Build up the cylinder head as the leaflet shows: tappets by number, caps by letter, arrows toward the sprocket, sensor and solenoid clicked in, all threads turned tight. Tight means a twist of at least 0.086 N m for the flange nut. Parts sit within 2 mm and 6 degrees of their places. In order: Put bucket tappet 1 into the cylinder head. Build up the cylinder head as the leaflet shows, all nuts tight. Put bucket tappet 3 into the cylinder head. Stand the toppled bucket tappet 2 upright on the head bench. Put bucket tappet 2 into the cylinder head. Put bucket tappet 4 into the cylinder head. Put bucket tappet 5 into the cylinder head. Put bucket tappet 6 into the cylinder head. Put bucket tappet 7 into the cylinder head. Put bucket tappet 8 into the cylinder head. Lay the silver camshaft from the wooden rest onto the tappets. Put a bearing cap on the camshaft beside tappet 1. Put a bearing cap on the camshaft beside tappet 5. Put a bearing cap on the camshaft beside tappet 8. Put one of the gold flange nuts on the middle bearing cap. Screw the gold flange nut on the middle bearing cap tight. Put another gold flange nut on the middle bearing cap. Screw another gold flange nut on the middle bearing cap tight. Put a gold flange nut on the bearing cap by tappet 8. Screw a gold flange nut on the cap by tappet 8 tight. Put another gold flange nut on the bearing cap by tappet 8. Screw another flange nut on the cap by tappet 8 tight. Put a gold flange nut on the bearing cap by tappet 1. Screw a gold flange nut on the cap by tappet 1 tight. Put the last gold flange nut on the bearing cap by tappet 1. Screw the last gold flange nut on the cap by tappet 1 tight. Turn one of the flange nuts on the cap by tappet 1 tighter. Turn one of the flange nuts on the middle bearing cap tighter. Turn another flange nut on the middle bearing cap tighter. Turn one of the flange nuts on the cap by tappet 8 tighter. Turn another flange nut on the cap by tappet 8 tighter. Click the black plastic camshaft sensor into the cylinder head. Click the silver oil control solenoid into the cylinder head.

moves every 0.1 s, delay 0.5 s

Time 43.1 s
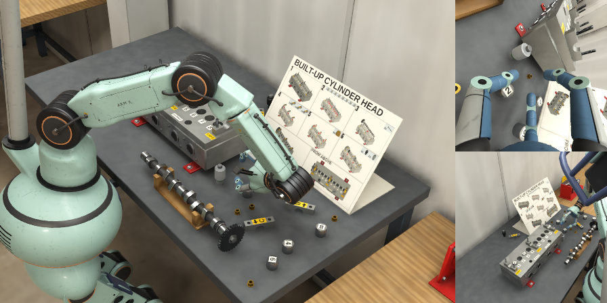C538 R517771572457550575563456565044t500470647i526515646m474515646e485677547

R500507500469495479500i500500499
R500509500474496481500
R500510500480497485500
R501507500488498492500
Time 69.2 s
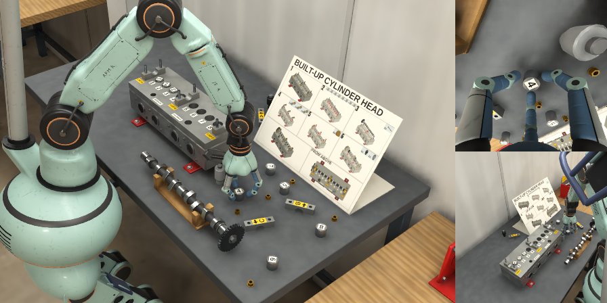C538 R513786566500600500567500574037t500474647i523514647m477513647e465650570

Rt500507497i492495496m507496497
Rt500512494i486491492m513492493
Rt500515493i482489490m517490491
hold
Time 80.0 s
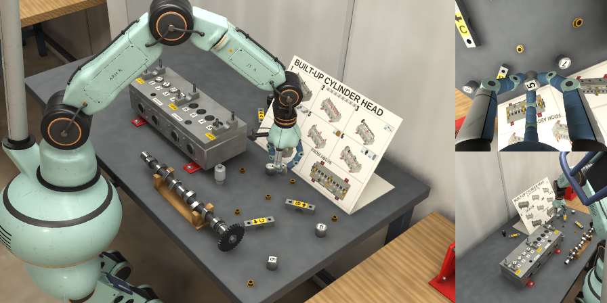C538 R538760578501600500532500595024t500481647i518510647m482511646e467652573

R454479539499475501500
R454484543500473501500
R455489545500474501500
R456493546500474501500
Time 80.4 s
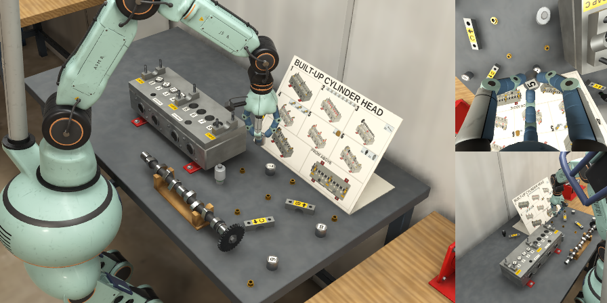C538 R522746589501600500510500600024t500482646i518509646m481510646e448639576

R458498549501475501500
R461504550501478501500t500511495i481493491m518493491
R464513548500483501500
R469520543500488501500
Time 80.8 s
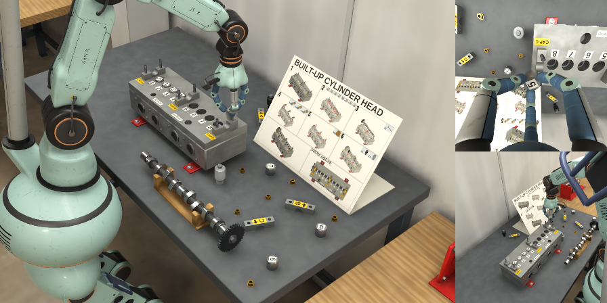C538 R502739607501600499472501596023t500482646i518509647m481510646e432632578

R479523530501493501500
R490521515
R496513506
hold
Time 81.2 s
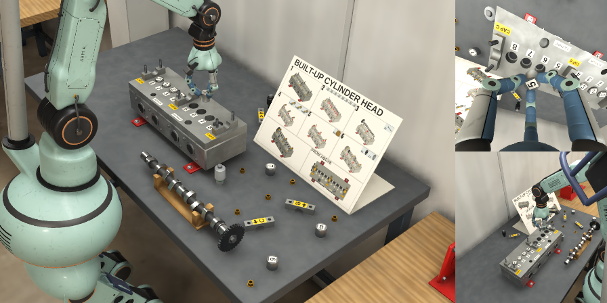C538 R485741628501600499443501582024t500482646i518509647m481510646e427632581

Rt500508496i483495492m517495492
R500500500t500506498i486496494m514496494
R501502500
R501508500i485495493m515495493
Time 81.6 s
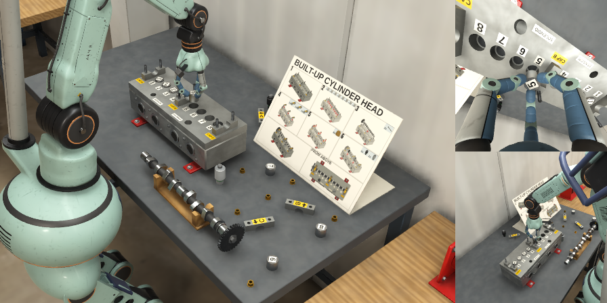C538 R479749636500600500438501578024t500482646i518510647m481510646e430634586

R501514500
R501515500
R500512500
R500508500m515495494
Rt500508496i481495492m516495493
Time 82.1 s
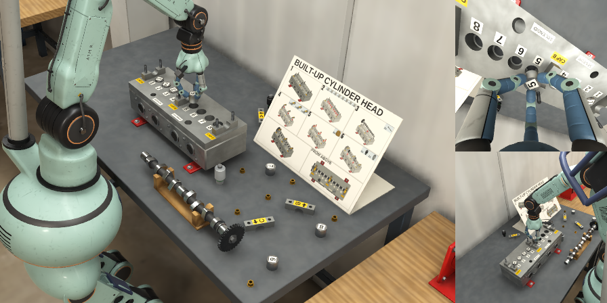C538 R479750636500600500438500579024t500482646i518510647m481511647e431634587

Rt500510495i480493491m517494493
Rt500511495m517493492
hold
R500497501
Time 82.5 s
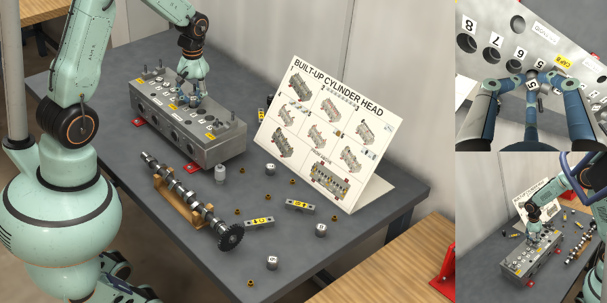C538 R479755636500600500438500579024t500482646i518511647m483511645e433635588

R500492500
R500489500t500508496i483493492m515494493
R500489500t500506497i485494494m512496495
Rm513495495
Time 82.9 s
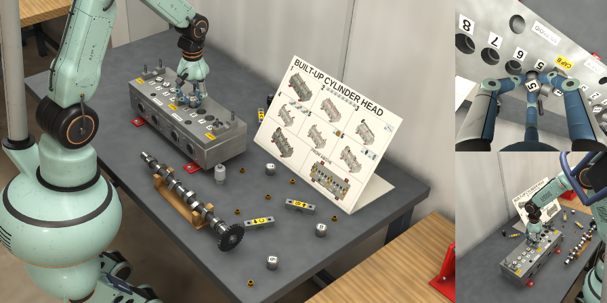C538 R479755636500600500438500579024t500482646i518511647m483511645e433635588

Ri484493493
hold
R500499500
R500500500499500501500
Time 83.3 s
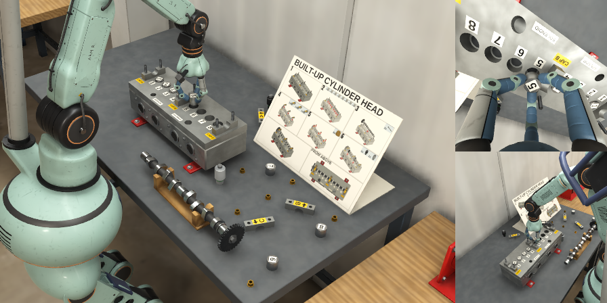C538 R479751636500600500438500579024t500482646i518512647m482511646e431634587

R501506500497500504500
R501511499495500507500
R501512499496500505500
R500509500
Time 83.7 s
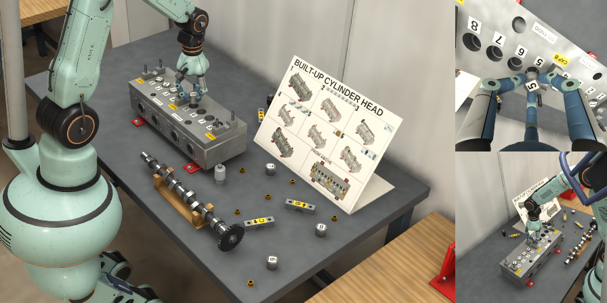C538 R479751636500600500438500578025t500482646i518512647m482511646e431634587

R499505500
R500502500
hold
hold
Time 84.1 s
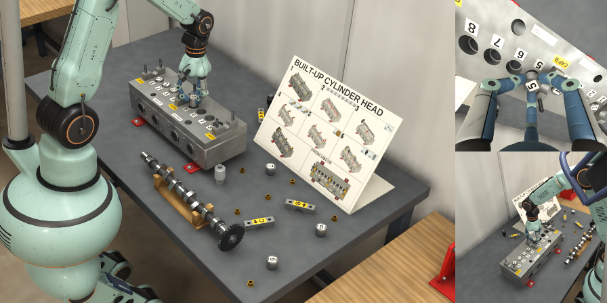C538 R479755636493600494438500579024t500482646i518512647m482512646e436637591

Rt500505498i488494495m510497496
Rt500502500i496498499m504499499
Rt500499500i501501500m499501500
Rt500497500i502502500m497502500
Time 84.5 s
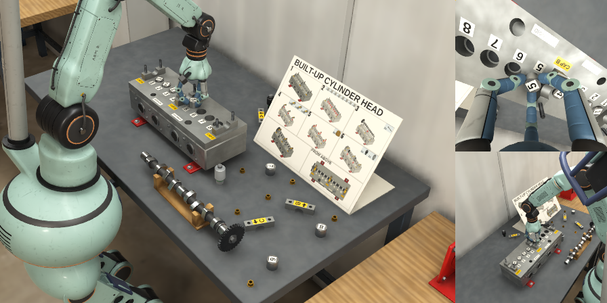C538 R479756636493600494438500579025t500482646i518512647m482511646e436638591

Rt500496500i503502500m496502500
Rt500496500
Rt500496500i502501500m499500500
hold
